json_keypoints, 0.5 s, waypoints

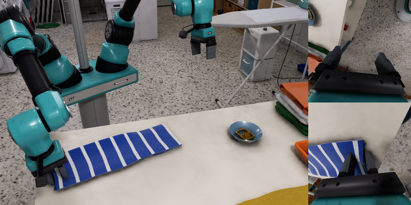R 730 -415 898, 3 18 -98, -17 -97 -19, 29. L 622 262 1067, 19 -3 -98, -97 17 -19, 92. Camera 1377 -511 1513, -69 48 -54, 58 81 -2
{"right": {"points": [726.3, -436.9, 1016.1, 734.5, -391.0, 902.8, 726.3, -438.7, 893.6]}, "left": {"points": [600.0, 265.7, 1184.8, 568.2, 271.3, 1056.4, 676.7, 252.4, 1077.6]}}

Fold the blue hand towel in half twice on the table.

{"right": {"points": [728.3, -426.7, 1015.5, 734.1, -390.3, 900.4, 729.4, -417.8, 895.0]}}
